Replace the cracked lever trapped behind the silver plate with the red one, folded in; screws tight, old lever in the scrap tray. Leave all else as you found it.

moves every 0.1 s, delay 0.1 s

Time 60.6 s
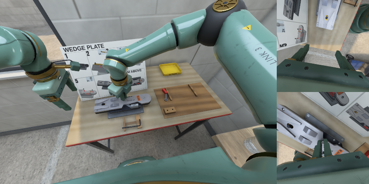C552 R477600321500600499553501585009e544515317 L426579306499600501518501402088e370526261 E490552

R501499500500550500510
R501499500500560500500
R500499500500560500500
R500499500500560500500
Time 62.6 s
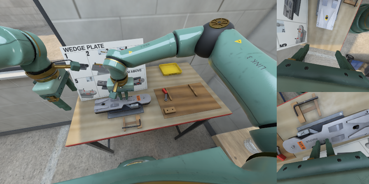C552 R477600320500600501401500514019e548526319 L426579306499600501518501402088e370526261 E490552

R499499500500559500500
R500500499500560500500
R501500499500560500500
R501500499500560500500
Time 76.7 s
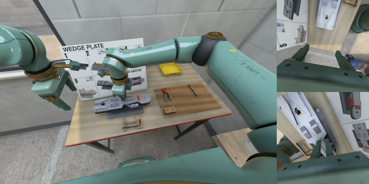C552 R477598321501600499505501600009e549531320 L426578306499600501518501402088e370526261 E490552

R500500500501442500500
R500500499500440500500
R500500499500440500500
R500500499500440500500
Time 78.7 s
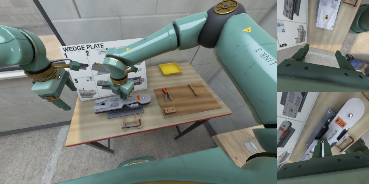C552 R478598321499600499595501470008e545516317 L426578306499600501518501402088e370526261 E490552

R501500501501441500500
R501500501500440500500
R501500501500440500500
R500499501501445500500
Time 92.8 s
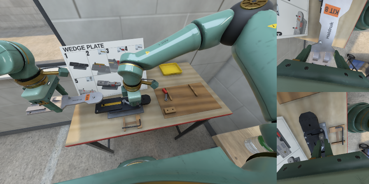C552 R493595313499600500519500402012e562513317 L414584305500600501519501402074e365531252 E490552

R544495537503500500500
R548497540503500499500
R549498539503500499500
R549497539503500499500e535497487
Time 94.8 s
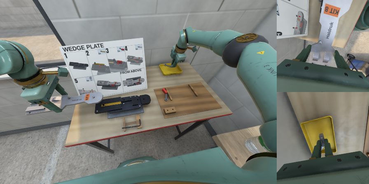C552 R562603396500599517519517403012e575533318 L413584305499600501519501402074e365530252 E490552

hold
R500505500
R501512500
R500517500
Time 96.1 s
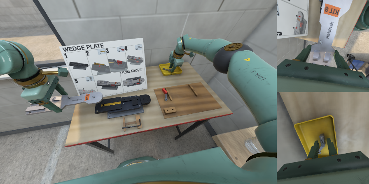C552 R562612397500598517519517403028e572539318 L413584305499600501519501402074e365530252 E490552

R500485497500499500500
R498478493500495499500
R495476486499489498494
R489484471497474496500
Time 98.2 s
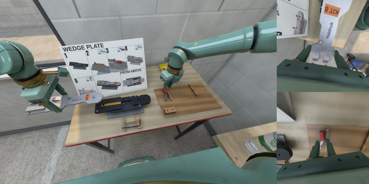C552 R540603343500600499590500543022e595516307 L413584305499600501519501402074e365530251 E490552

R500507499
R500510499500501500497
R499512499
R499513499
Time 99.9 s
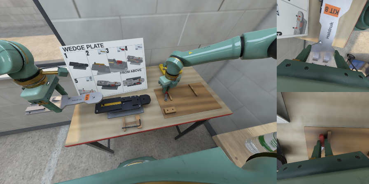C552 R539613343500600500590500543012e593521310 L413584305499600501519501402074e365530252 E490552

R501484499500501500500
R496476497500506500500
R489470492500513500500
R477467484500526500500
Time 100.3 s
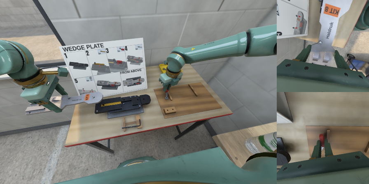C552 R538605342500600500593500537012e594516308 L413584305499600501519501402074e365530251 E490552

R467467477500538500500e486481502
R460474473500544500500e479485506
R457483471499547501500e475492509
R455491469499548501500
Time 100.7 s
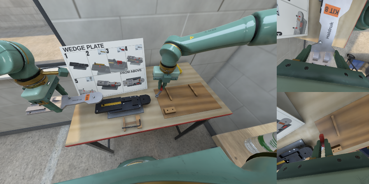C552 R524593332500600500598500480012e585510311 L413584305499600501519501402074e365530252 E490552

R453494469500547501500
R452497468500547501500
R453501469500547501500
R458509473500543501500
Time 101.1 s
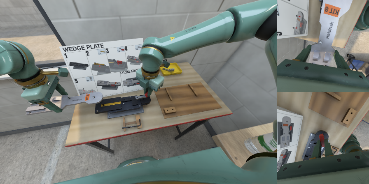C552 R504591319500600500561500421012e568511316 L413584305499600501519501402074e365530252 E490552

R465515478500537501500
R478514487500524501500
R491510494500511501500
R498505498
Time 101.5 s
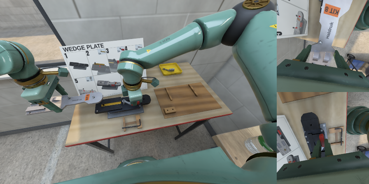C552 R491596311500600500520500402012e558516318 L413584305499600501519501402074e365530252 E490552

hold
hold
R500500500
hold
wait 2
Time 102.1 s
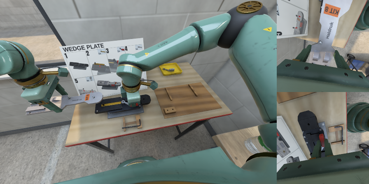C552 R491597310499600500519500402012e558517318 L413584305499600501519501402074e365530252 E490552

R501500499
R501502499500501500500
R501503499
R500503499
R500503499
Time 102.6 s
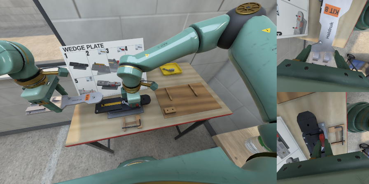C552 R491599310499600500518500402012e558518318 L413584305499600501519501402074e365530252 E490552

R500503500
hold
R500501500
hold
hold
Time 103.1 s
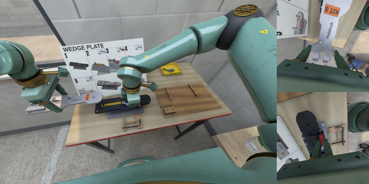C552 R491599310499600500518500402012e558518319 L413584305499600501519501402074e365530252 E490552

R500501499
R501501499
hold
R501501499
R501501499
R500501500
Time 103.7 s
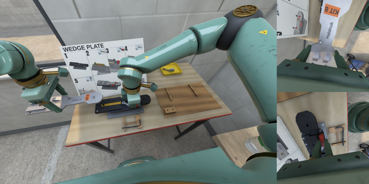C552 R491600310499600500518500402012e558519318 L413584305499600501519501402074e365530252 E490552

hold
R500501499
R500502500
R500503500500499500500
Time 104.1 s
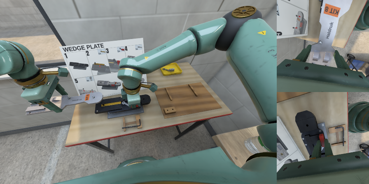C552 R491601310499600500518500402012e557519319 L413584305499600501519501402074e365530252 E490552

R500502500
hold
hold
R500500499500500500514
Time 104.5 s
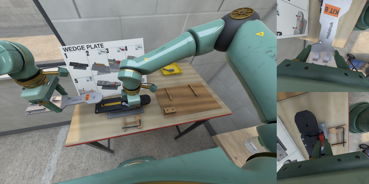C552 R491602310500600500519500402012e557520319 L413584305499600501519501402074e365530252 E490552

R500500499500500500510
hold
hold
R501496500
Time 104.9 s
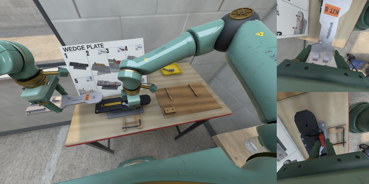C552 R491602310500600500519500402022e557520319 L413584305499600501519501402074e365530252 E490552

R501489500
R504484500500493500496 L505499501
R510482500500482500500 L514499503
R518483501500468500500 L528500506
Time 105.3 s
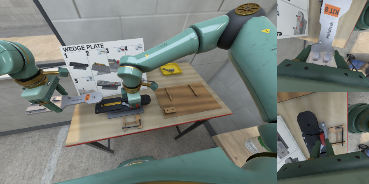C552 R492597311500600500527500404018e560515318 L415584306500600501520501402074e366530254 E490552

R525486502500455500500 L545500510
R528489503500448500500 L557501511
R529489503500446500500 L561501511
R529488503500445500500 L562500510
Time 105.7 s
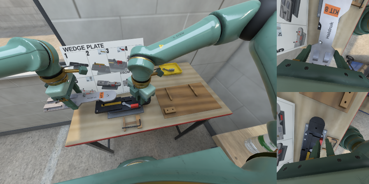C552 R503591312499600500581501442018e571509314 L435586310499600501520501402074e377529272 E490552

R528488502500445499500 L562499510
R528488502500445499500 L560500511
R529488502500446499500 L557502511501500500500
R525490502500453499500 L545506508
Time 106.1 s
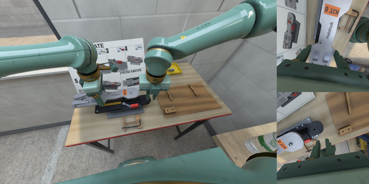C552 R515586314499600500598501520018e584504309 L461586315499600500520501402074e397527289 E490552

R518493502500464499500 L527511504
R510496501500478499500 L511516501
R503497500500491500500 L501518499
L499516498
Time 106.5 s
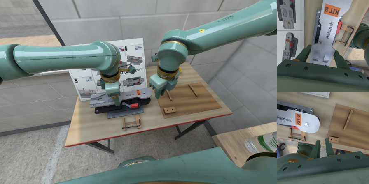C552 R521584315500600500579500562018e589503306 L471593316499600501520501402074e404531292 E490552

L500513498
L500509499
hold
L500500500
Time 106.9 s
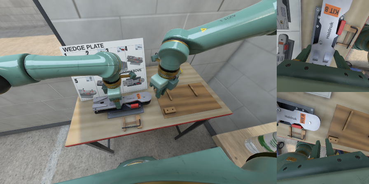C552 R521583315500600500578500562018e589503306 L471598316499600501520501402074e403534292 E490552

hold
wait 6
L500499499
L500501499
L500503499
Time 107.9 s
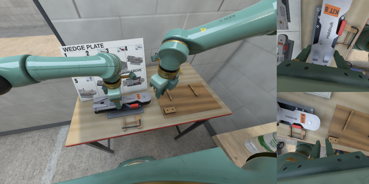C552 R521583315500600500579500562018e589503306 L471599316499600501520502402074e404535292 E490552

L500503500
L500502500
L500502500
L500501499
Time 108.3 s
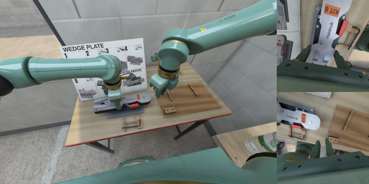C552 R521583315500600500579500562018e589503306 L471600316499600501520501402074e404536292 E490552

L500501499
L500500500
L500500501
hold
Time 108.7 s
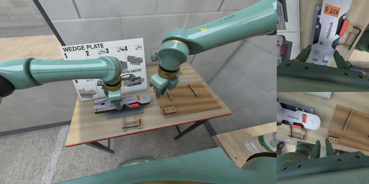C552 R521583315500600500579500562018e589503306 L471602316499600501520501402074e404537292 E490552

L499499500
R500500500 L498499499
L499499498
hold
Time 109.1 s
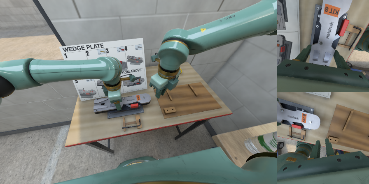C552 R521584315500600500579500562018e589503306 L471602316499600501520502402074e403537292 E490552

L501499498
L501499499
L502499500
hold
L500499501500500500500
hold
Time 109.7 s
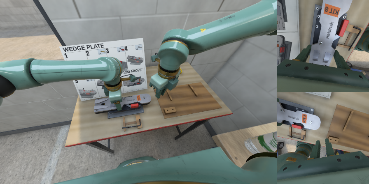C552 R521584315500600500579500562018e589503306 L471602316499600501520501402074e404537292 E490552

hold
L500499499
hold
L500500499
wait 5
L500500500500500501514
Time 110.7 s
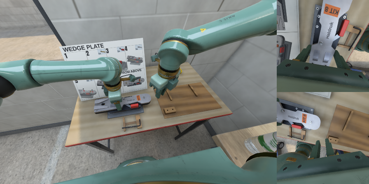C552 R521584315500600500579500562018e589503306 L471602316500600501520501402074e403537292 E490552

hold
hold
hold
L499496499
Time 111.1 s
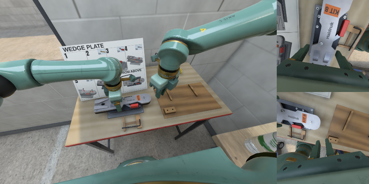C552 R521584315500600500579500562018e589503306 L471602316499600501520501402088e404537292 E490552

L499489499
R498500500 L494481498
R495501500500499500500 L483474496
R482504502500497499504 L469472491
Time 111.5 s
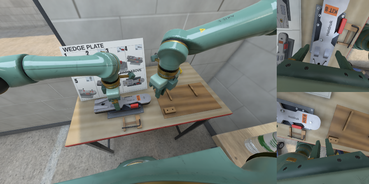C552 R520584315500600499578501562018e587503306 L467595316499600501520501402088e400532290 E490552

R464508505500494499500e461500516 L455474486e459488474
R449513507500492500500e448505519 L445476483
R442515508500490500500 L442477482
R441516508500490501500 L446478482499501500500
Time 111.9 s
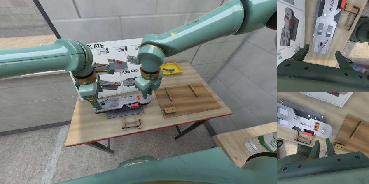C552 R501589318501600499571500571022e567505314 L446584309499600502520502402088e382527276 E490552

R441516507500490501500 L450480482
R449514506501491501500 L461484486
R463512504501494501500 L477490492500500500500
R480511502501497501500 L490495497
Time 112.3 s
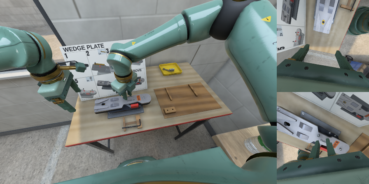C552 R479596321501600499562500579022e546512316 L430578304500600502519502402088e371525262 E490552

R493511501
R499508501
R501505500
L500499499
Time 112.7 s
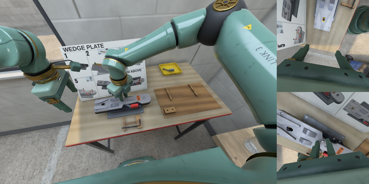C552 R477599321501600499561500579022e543515317 L429577304500600501519501402088e370525261 E490552

hold
R500500500
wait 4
L501500500
hold
